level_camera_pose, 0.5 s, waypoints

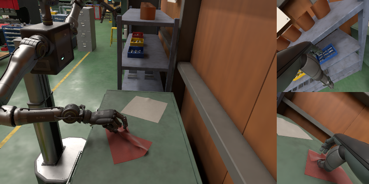R -71 596 725, 56 82 8, 81 -57 12, 36, tips 18 30 147, 28 84 149, 7 84 149, -12 48 79, -25 46 71. L -248 210 1699, 0 100 0, -100 0 2, 114, tips 18 13 147, 25 -124 148, 5 -125 149, -15 -125 145, -33 -123 122. Camera 1707, 2 47 88, 100 -5 0
R482649431556582508581443512036t500500500i500500500m500500500r500500500l500500500 L438553675500600500400500502114t500500500i500500500m500500500r500500500l500500500

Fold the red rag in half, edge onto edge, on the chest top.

R484646431550587507586450512044t501491501i499501499m500501500 L438552675500600500400500502114
